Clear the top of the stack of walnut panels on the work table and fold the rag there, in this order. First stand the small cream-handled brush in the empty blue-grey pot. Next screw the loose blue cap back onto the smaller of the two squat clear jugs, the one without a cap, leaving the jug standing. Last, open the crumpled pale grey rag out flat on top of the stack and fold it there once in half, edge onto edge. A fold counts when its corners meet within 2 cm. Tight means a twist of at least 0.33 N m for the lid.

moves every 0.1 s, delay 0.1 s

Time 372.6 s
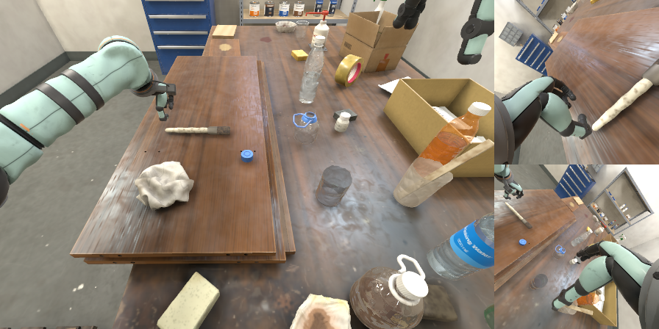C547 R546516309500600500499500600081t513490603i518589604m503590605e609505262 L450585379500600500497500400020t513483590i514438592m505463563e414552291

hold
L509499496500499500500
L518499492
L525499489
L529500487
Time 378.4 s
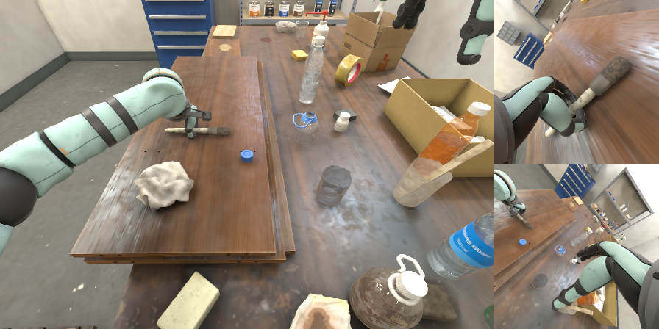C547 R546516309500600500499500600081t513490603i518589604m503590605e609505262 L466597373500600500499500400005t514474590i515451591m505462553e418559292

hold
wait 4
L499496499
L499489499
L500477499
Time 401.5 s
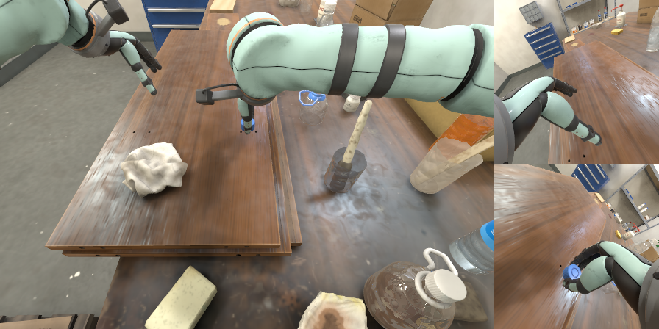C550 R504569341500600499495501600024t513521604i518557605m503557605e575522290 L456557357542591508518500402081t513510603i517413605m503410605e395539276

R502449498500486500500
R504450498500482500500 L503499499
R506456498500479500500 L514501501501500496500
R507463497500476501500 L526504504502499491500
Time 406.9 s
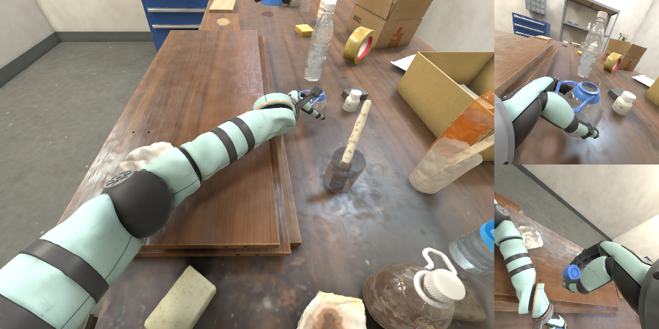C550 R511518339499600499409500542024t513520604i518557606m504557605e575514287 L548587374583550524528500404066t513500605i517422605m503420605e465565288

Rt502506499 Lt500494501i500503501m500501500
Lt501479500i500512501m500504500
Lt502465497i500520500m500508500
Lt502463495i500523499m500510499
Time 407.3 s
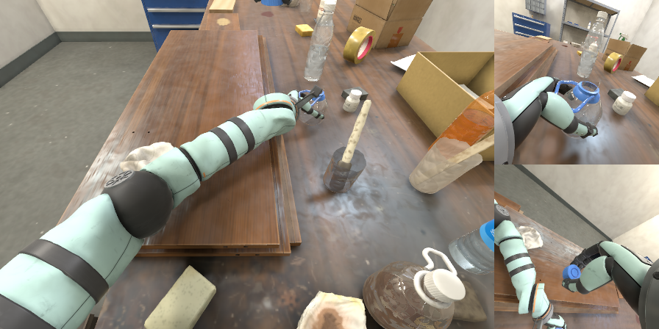C550 R511518339499600499409500542024t514520604i518557606m504557605e575514287 L548587374583550524528500404063t513498605i517423606m503421605e465565288

Lt502463494i500525498m500513499
hold
hold
Li499525498
Rt499507499
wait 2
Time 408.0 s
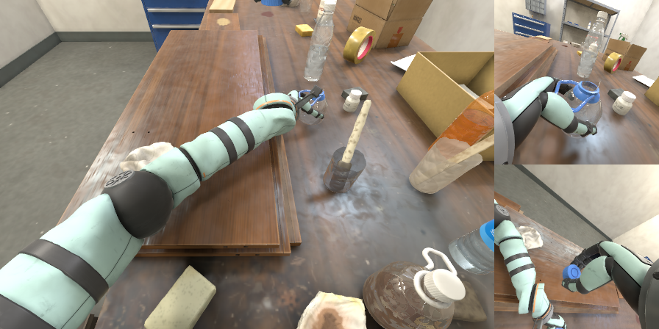C550 R511518339499600499409500542024t514520605i518557606m504557605e575514287 L548587374583550524528500404062t513497605i518423606m503422605e465565288

L499490498
L499481498e499489503
R499498498 L498474497
L497470496
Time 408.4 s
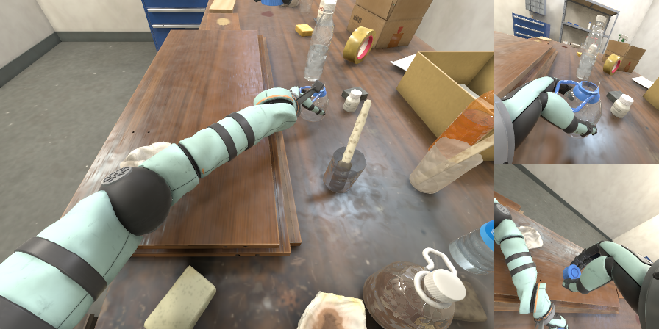C550 R511518338499600499409500542024t513520605i518557606m504557605e575514287 L548582374583550524528500404062t513497605i518423606m503422605e464562289

L492469493
L486470489
L476479484
L468489478e457509503
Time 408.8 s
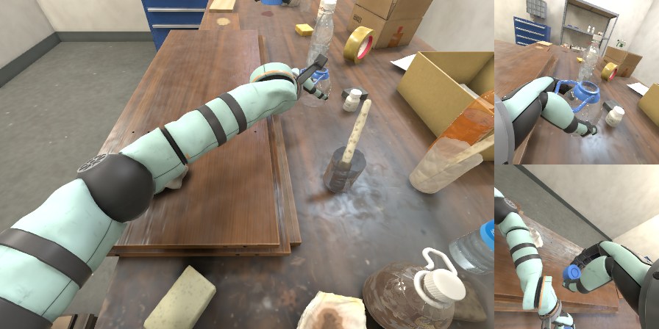C550 R511518338499600499409500542024t513520605i518557606m504557605e575514287 L543569371583550525528500404062t513497605i518423606m503422605e454561291

L463495476
R498499499500499500500 L463498476
R496505500500495500500 L463499475
R493512501500490500500 L463500475
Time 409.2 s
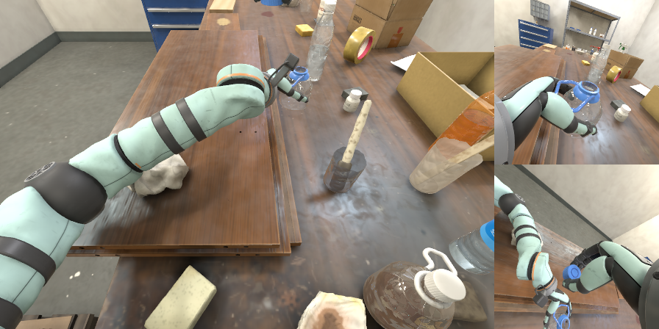C550 R511518339499600499408500540024t513520605i518557606m504557605e574515287 L527568361583550525529500404062t513497605i518423606m503422605e434567290

R490519503500485500500 L463500476e460506490
R488522504501482500500 L464500476e460502488
R487524504501481500500 L464500476
R487524503500481500500t501508498i499495498m499497499 L465500477
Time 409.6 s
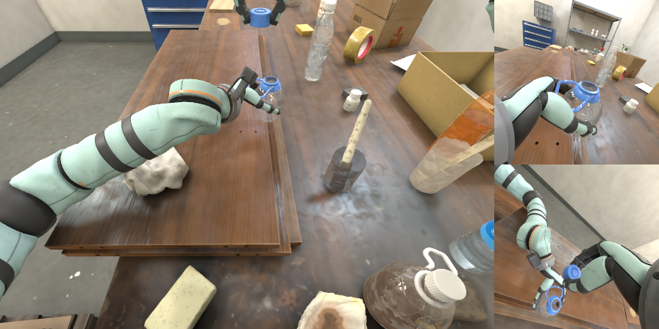C550 R506527341500600500401500517024t513520605i518557606m504557605e567521291 L511568351583550525529500404062t513497605i518423606m503422605e415569284

R488525503500481499500t502509498i499494498 L471504481
R489526503501481499500 L480508486
R492527502501483500500t501509498 L490512492
R495527501500485500500 L497512497
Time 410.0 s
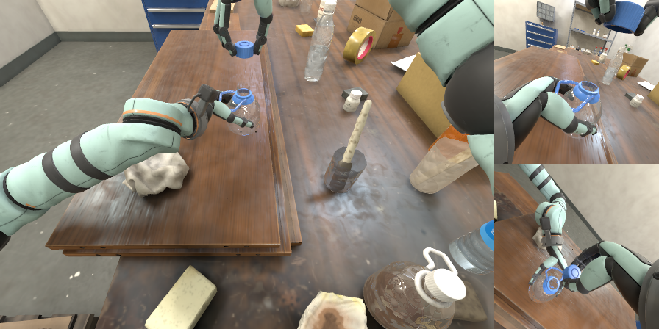C550 R501540343500600500401500488024t514521605i517557605m503557605e557527293 L500571344583550525528500404062t513497605i518423606m503422605e406572279

R498524500500488500500 L501508499
R500521498501492500500 L501504499
R501517497501494500500t500507498i500495499
R501512497500495500500t500506498i500496499m501498499
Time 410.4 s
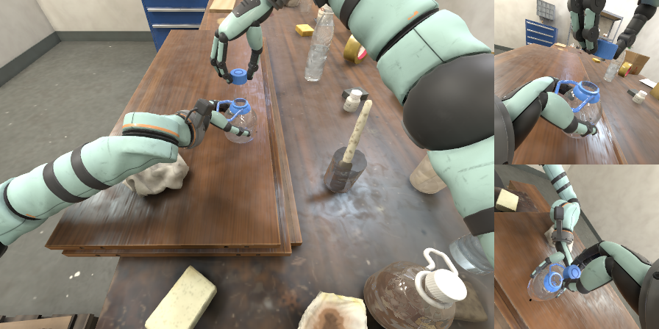C550 R500551344500600500404500471024t514521605i517557605m503557605e554532293 L499575343583550524528500404062t513497605i518423606m503422605e406573278

R501506497
Rt500506499
hold
hold
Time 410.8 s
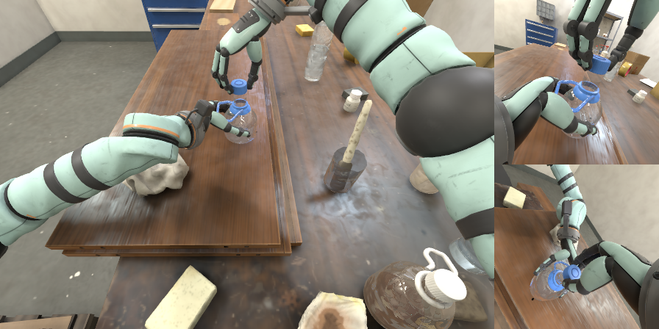C550 R500553344500600500405500468024t513520604i517557605m504557605e554533293 L500575344583550524528500404062t513497605i518423606m503422605e406573278

hold
hold
R502499497 L502498501
hold
hold
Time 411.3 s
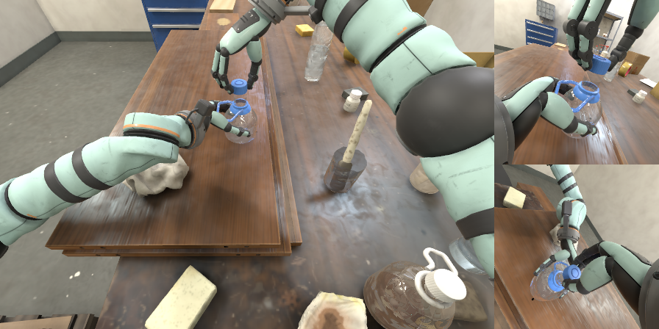C550 R500553344500600500405500468024t513520604i517557605m504557605e554533294 L500575344583550524528500404062t513497605i518423606m503422605e406573278

hold
R501502498
R502506498
R503507498
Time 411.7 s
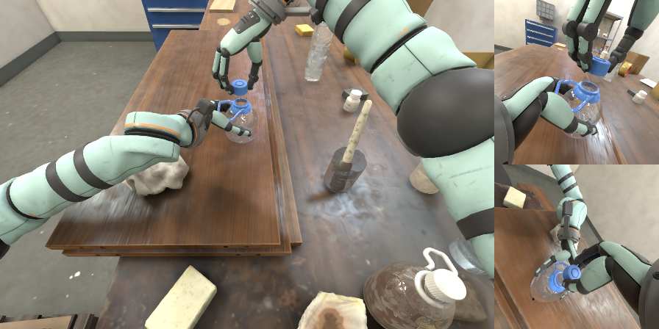C550 R500555344500600500405500468024t513520604i517557605m504557605e555534294 L500575344583550524528500404062t513497605i518423606m503422605e406573278

R502506498
R501503498
hold
Rt499507499
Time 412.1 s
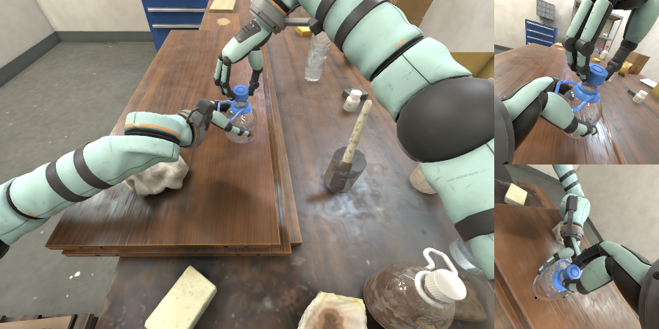C550 R500557344500600500405500468024t513520604i517557605m504557605e556536294 L500575344583550524528500404062t513497605i517423606m503422605e406573278

Rm500499500
hold
R501500497m500498500
R501502497
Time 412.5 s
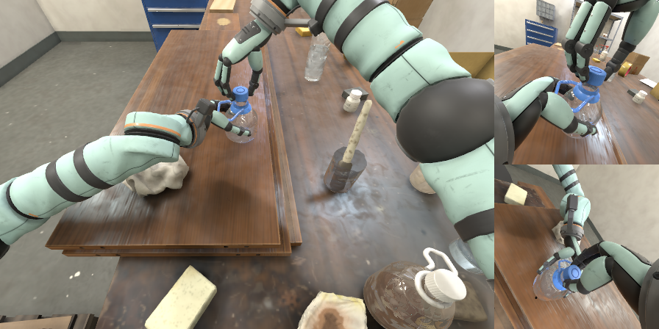C550 R500557344500600500405500468024t512520605i517557605m504558605e556536294 L500575344583550524528500404062t513497605i517423606m503422605e406573278

R501503498
R501503498
R501503498
R501504498
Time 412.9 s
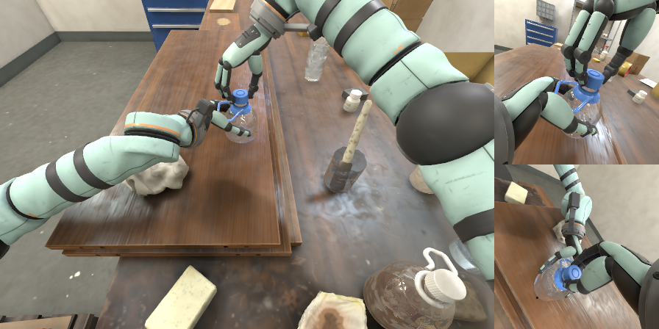C550 R500559344500600500405500468024t512520604i517557605m504557605e556537294 L500575344583550524528500404062t513497605i517423606m503422605e406573278

R501506498t502508498i500496499m500497499
R501498498t502509498i500495499 Lt504464494i499525498m501512499
hold
hold
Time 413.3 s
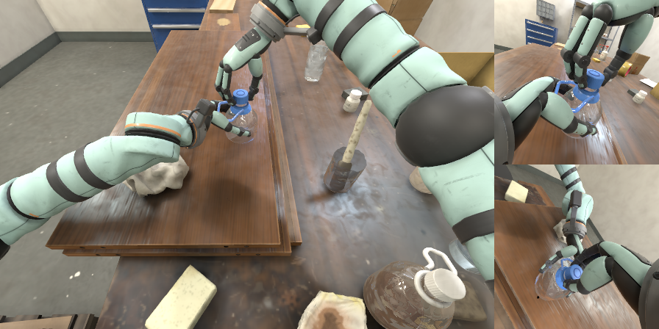C550 R500559344500600500405500468024t512521604i517557605m504557605e556538294 L500575344583550524528500404062t513497605i517423606m503422605e406573278

hold
hold
hold
R501499498500511500500t502506499i500497499
R501500498500530500500
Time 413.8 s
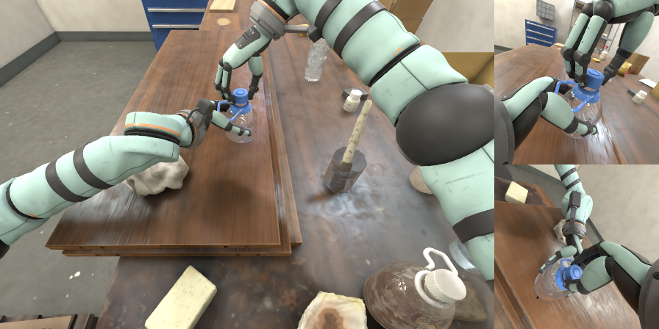C550 R500559344500600500404500470024t512521604i518556605m504557605e559539294 L500575344583550524528500404062t514497605i517423606m504422605e406573278

R501501498500542500500t502507499 L501499499
R501502498500546500500t502508498i500496499
R500503498500546500500t502509498
R499503498501546501500i500495499m500496499
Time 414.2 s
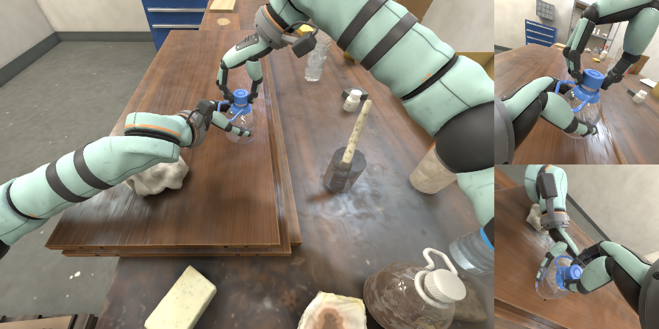C550 R500560344501600500406501533023t512521604i518557605m504558605e575540293 L500575344583550524528500404062t513497605i517423606m504422605e406574278

R499503499501547501500
R500503499500547500500
R500502499500546500500t503508498
R500503499500546500500
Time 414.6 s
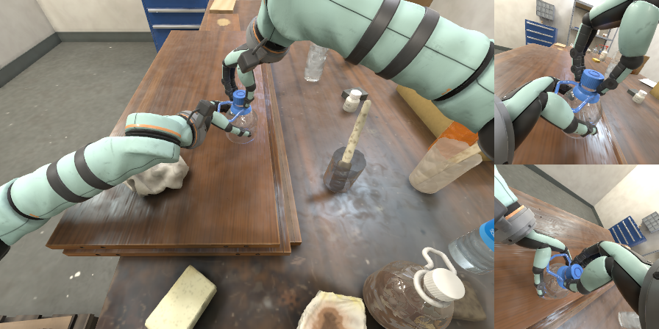C550 R500560344501600500450500587023t512522604i518557605m503558605e576531292 L500575344583550524528500404062t513498605i517423606m504422605e406574278

R500504499500547500500
R500503500500547500500
R500504500500547499500
R500504500500547499500
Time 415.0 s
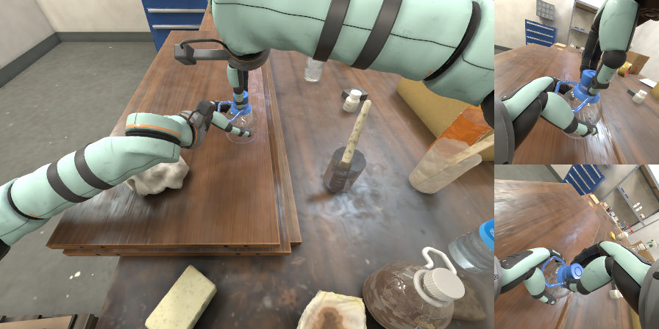C550 R500561345499600499519501598023t512522604i518557605m503558605e562520291 L500575344583550524528500404062t513498605i517423606m504422605e406574279

R501503499500546499500
R501501499501546499500t502506499i499495499m500497499
R501500499501536499500
R501500498501517499500i499497499
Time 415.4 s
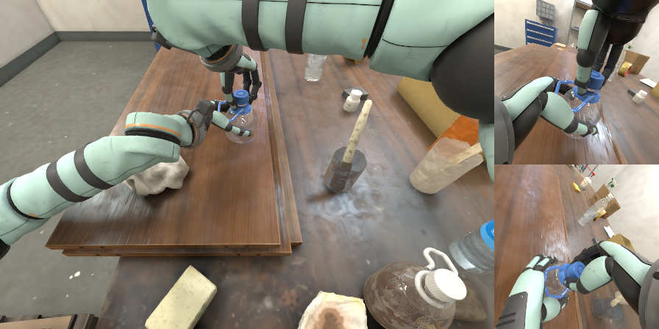C550 R500563345500600500577500564019t513523603i518555604m503556605e543516287 L500575344583550524528500404062t513498605i517423606m504422605e407574278

Lt502463494i500525498
R502499498500501500500
hold
hold
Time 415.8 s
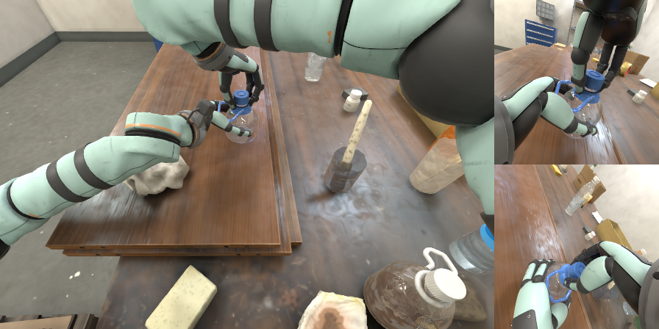C550 R500563345500600500582500557019t513523604i518555604m503556605e542516287 L500575344583550524528500404062t513498605i518423606m504422605e406573278

Rt501503500i500498500m500498500
Rt499500500i500499500m500499500
R501500498t500499500i500501500m500501500
Rt500498500i500502500m500502500
Rt501498500i500503500m500503500
Rt500497500i500503500m500504500
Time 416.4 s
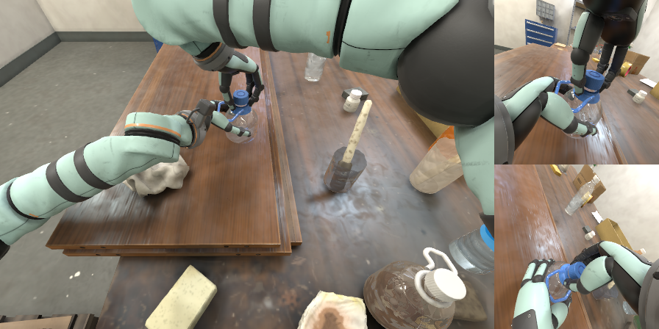C550 R500563345500600500582500557023t512521604i518557605m503557605e542516287 L500575344583550524528500404062t513498605i518423606m504422605e406573278

Rt500491500i500510500m500510500
hold
Rt500493500
R501498499
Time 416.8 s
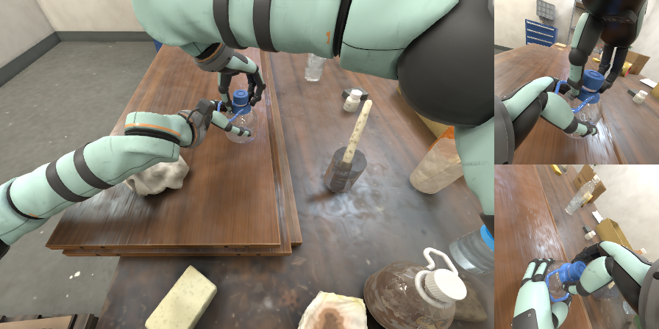C550 R500563344500600500582500557039t512514604i518565605m503566605e542516287 L500575344583550524528500404062t513498605i518423606m504422605e406573278

Ri500501501
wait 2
Rt501499501
R501497498
R501496498
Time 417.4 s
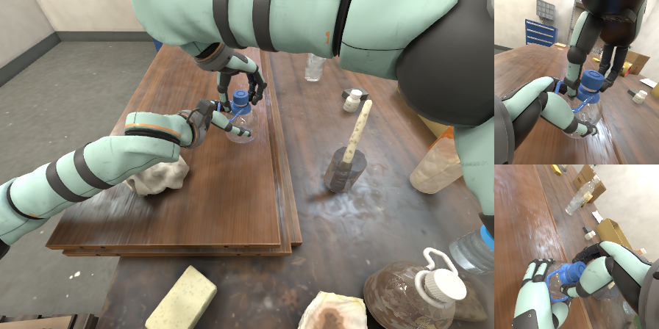C550 R500563344500600500582500557044t513511605i518567606m503567605e542515287 L500575344583550524528500404062t513498605i518423606m504422605e406573278

R501494499
R501493499 Lt504463494m500512499
R502493498500494500500
R503493497500484500500
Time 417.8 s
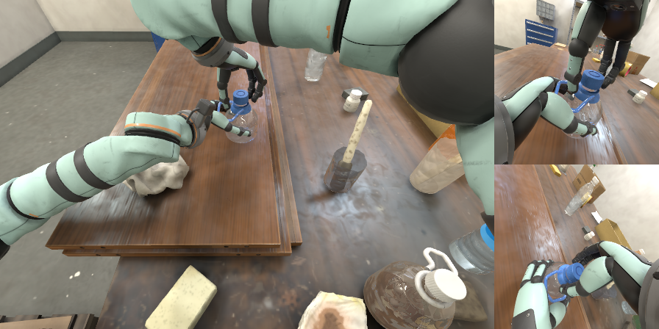C550 R500561344500600500580500560044t513511605i518567606m503567605e543514287 L500575344583550524528500404062t514498605i517423606m504422605e407573278

R504495497500475501500
R503497498500466501500
R502498499500461500500
R501499499500461500500
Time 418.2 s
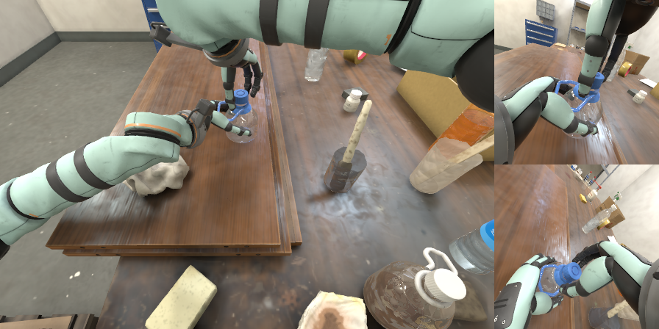C550 R500560344500600500542500591044t513511605i518567606m503567605e559517290 L500575344583550524528500404062t514498605i517423606m504422605e406573278

R501499499500461501500
R501499499499460501500
R501499499499460500500
R501499499500460500500
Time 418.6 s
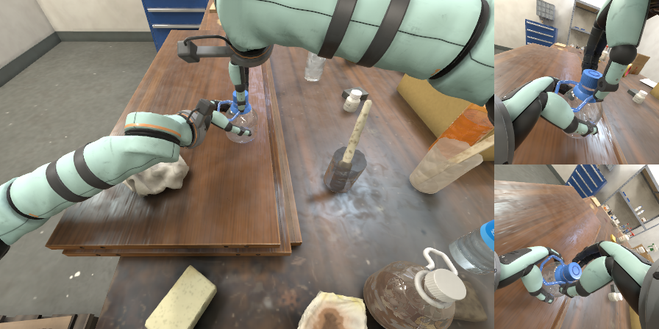C550 R500560344501600500482500598044t513511605i518567606m503567605e573527292 L500575344583550524528500404062t514498605i517423606m504422605e406573278

R501499499500460501500 Lt501463494
R501499499499460501500
R500499500499460501500
R500499500500460501500
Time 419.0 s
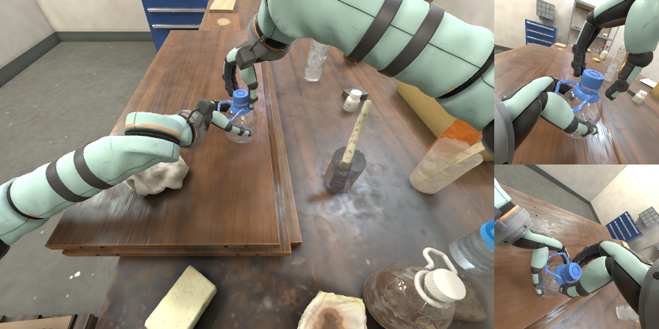C550 R501559344500600500428500570044t513511605i518567606m503567605e578536292 L500575344583550524528500404062t514498605i517423606m504422605e406573278

R500499499500460500500
R500499499500460500500
R499499499500460500500
R500499499500460500500
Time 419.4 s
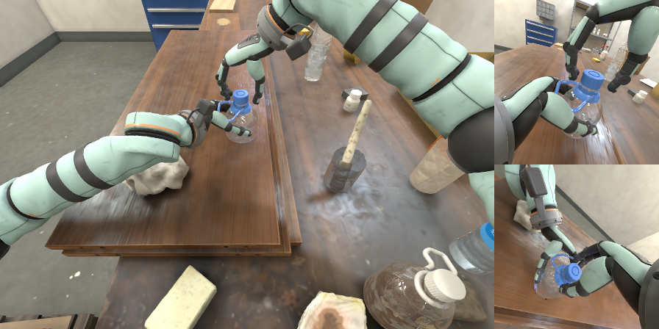C550 R500560344500600500401500515044t513511605i518567606m503567605e571541294 L500575344583550524528500404062t514498605i517423606m504422605e406573278

R500499498500464500500
R499499498500470500500
R500498498501480500500
R501499497501492499500
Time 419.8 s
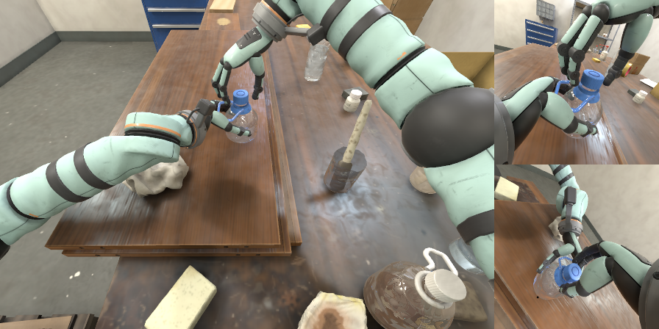C550 R500560345499600500405499470044t513511605i518567606m503567605e557538294 L500575344583550524528500404062t514498605i517423606m504422605e407573278

hold
R501498498
R501498498500500500500
hold
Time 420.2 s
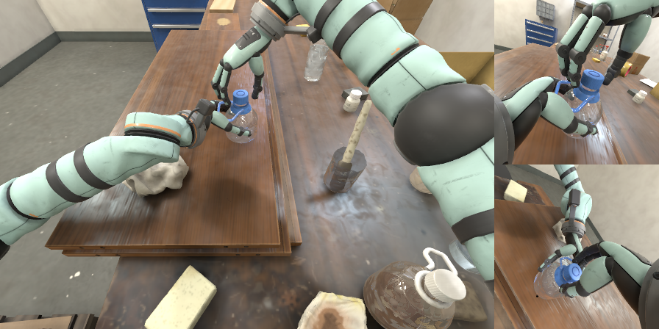C550 R500560345500600500405500468044t513511605i518567606m503567605e556537294 L500575344583550524528500404062t514498605i517423606m504422605e406573278

hold
R501498499t500505500i500495500m500495501
R500498499
R500498498t500505500i500495500
Rt500505500i500494500m500494500
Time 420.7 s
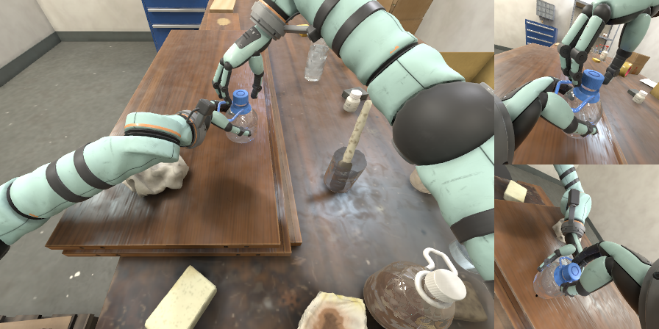C550 R500559345500600500405500468036t513515605i518563606m503564606e555537294 L500575344583550524528500404062t514498605i517423606m504422605e406573278

Rt500505500i500494500m500494500
Rt500505500i500494500m500494500
Rt500505500i500493500m500494500
Rt500501499i500499499m500494499
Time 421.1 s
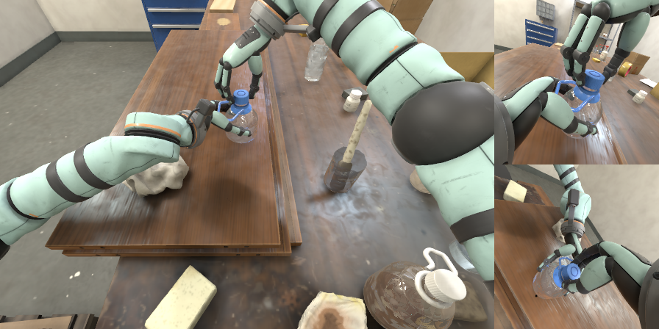C550 R500559345500600500405500468026t513519605i518558606m503557606e555537294 L500575344583550524528500404062t514498605i517423606m504422605e406573278

Rm500494499
Rt500504499i499495499m500499499
Rt501517496i499487497m500496498
Rt502527492i499481495m501493497
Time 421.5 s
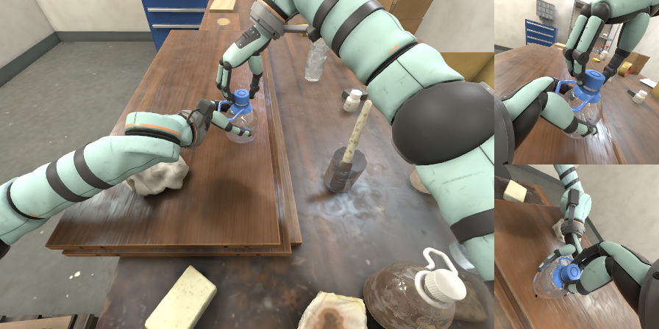C550 R500559345500600500405500468024t513519605i518557606m503554605e555537294 L500575344583550524528500404062t514498605i517423606m504422605e406573278

Rt502528491i499481494m501492497
Ri499480493
Rm500492497
Rt504526491i498481493
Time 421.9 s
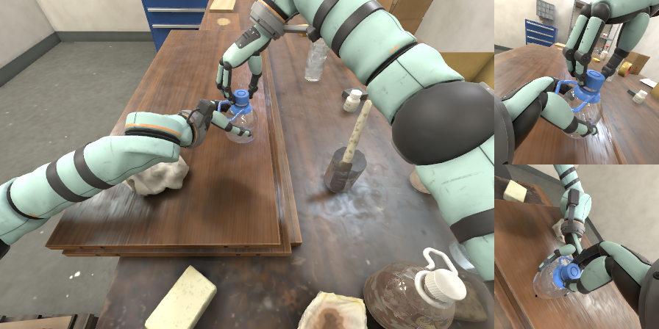C550 R500559345500600500405500468021t512521605i519556606m504553605e555537294 L500575344583550524528500404062t513498605i517423606m504422605e406573278

R501498498500503500500
R501498498500518500500
R502498498500534500500
R503499498500540500500t505529489i499479492
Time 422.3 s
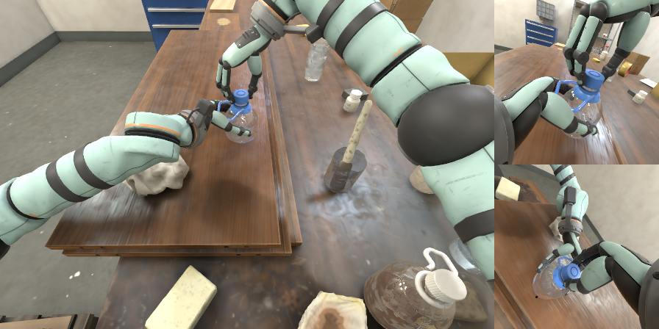C550 R500559345500600500401500487021t512521605i518556606m503553605e565540294 L500575344583550524528500404062t513498605i518423606m504422605e407573278

R502498498500541500500t505532487i499477491m501491496
R501498498500542500500t506535484i498475489m501490495
R500498498500542501500m501489495
R500498498501541501500t508533485i494475489
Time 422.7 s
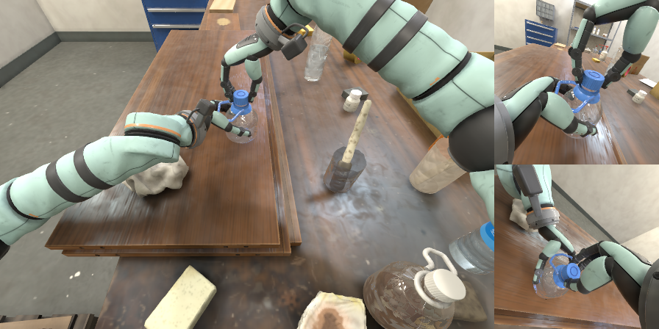C550 R500560345501600499413501549019t510523604i523555606m504553605e577538293 L500575344583550524528500404062t513498605i518423606m504422605e406573278

R501498498500541500500
R501498498500542500500
R500498498500542500500t511533485i493475489
R500498498500542500500
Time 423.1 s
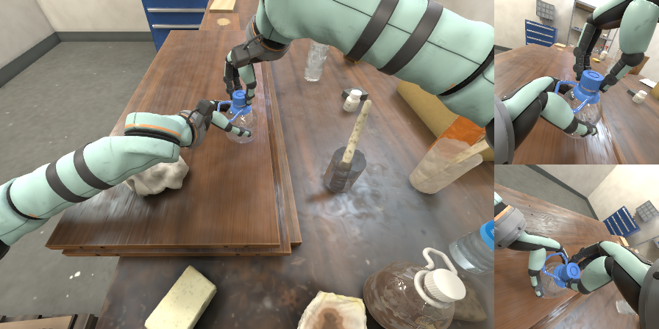C550 R501560345500600499459501591018t509523604i523555606m504553605e576529291 L500575344583550524528500404062t513498605i518423606m504422605e406574278

R500498499501539499500
R500498499501524499500t511534484i494474488
hold
Rt509531486i495475489m500492497
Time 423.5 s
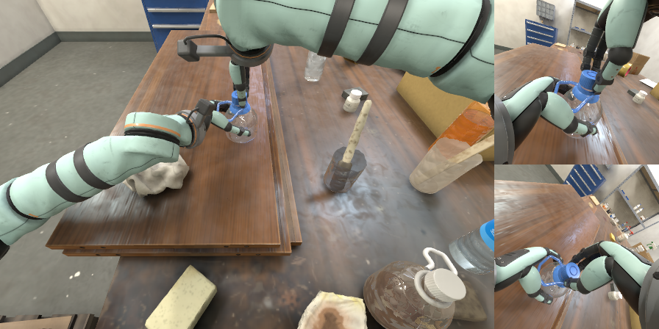C550 R501560345500600500502500600019t513522604i521556606m504552604e569523291 L500575344583550524528500404062t514498605i517423606m504422605e406573278

R501498499t507527489i496478491m500495498
R500498499500502500500t505532486i497475489m500494497
R500498498500508500500t504535484i497473488m500493497
R501498498500514500500
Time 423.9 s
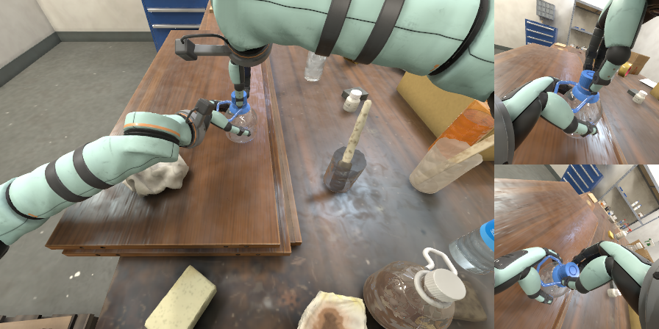C550 R501560345500600500505500600020t516521605i517556606m503551604e568522291 L500575344583550524528500404062t513498605i517423606m504422605e406573278

R501498498500517500500i501474489
R501498498500518500500i498473488
R500498499500519500500
R500497499501518500500
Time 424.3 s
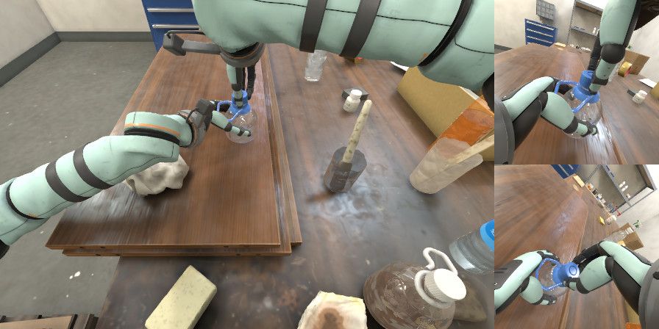C550 R501560344500600500531500595018t512522604i519556606m503550604e561518290 L500575344583550524528500404062t513498605i517423606m504422605e406573278

R500497498501518499500
R501498498500518500500
R501498498500518500500t513534484
R500498498500518500500
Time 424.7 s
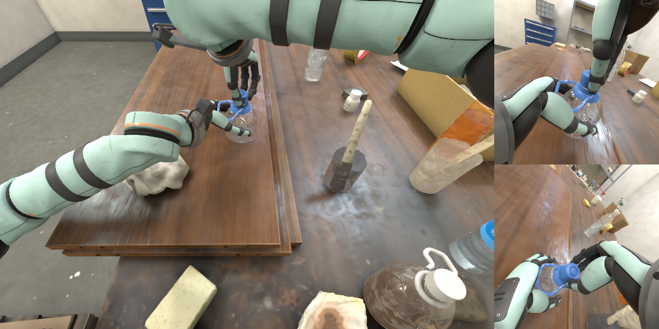C550 R501560344500600500555500583018t507523604i520555606m503552605e554514288 L500575344583550524527500404062t513498605i518423606m504422605e406573278

R500497498500518500500
R500497498500518500500
R500498499500518500500t516534484m501490496
R501498499500517500500
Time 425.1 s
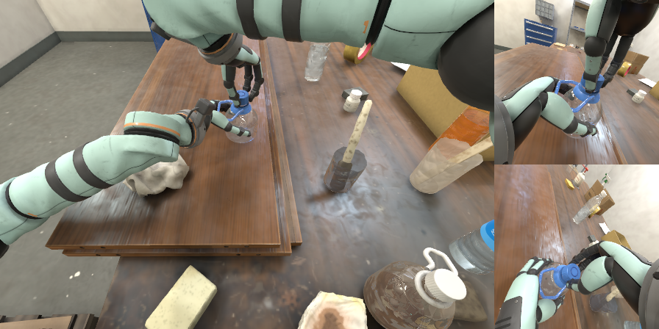C550 R501560344500600500576500565018t506523604i521555606m503553605e545513286 L500575344583550523527500404062t512498605i518423606m504422605e406573278

R501498498500511500500t519534483i496474488m501489495
hold
Rt520535483
Lt505464494
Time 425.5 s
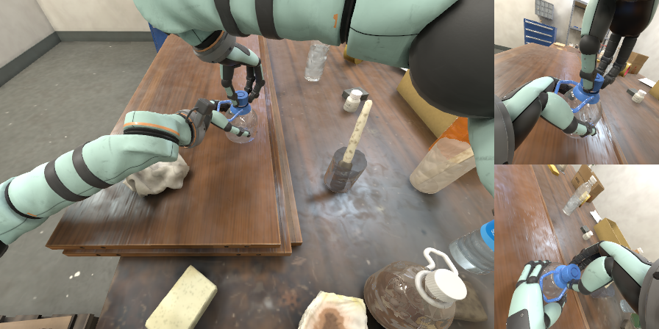C550 R501560344500600500583500556018t506523604i520554606m504553605e542513286 L500575344583550523527500404062t512498605i518423606m504422605e406573278

Rt521535482
hold
R501497499
hold
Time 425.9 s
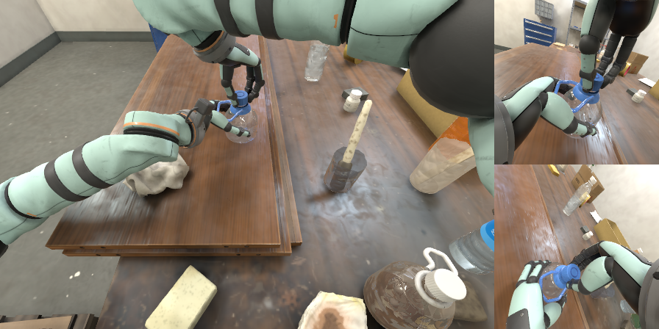C550 R501560344500600500583500556019t507522604i519554606m504553605e542513286 L500575344584550523527500404062t513498605i518423606m504422605e406573278

hold
Rt514528490i497480492m500492497
Rt506510498i499493498m500497499
Rt500499500i501500500m500501500
Ri501501500
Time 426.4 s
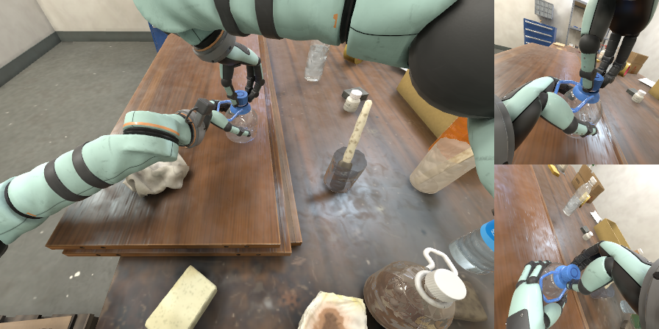C550 R501559344500600500583500556020t505521604i519555606m504553605e542513286 L500575344583550523527500404062t513498605i518423606m504422605e406573278

Rt502498500i500502500m500502500
Rt502498500i500502500m500502500
Rt503495500i500505500m500506500
Rt505491500i499511499m500511500
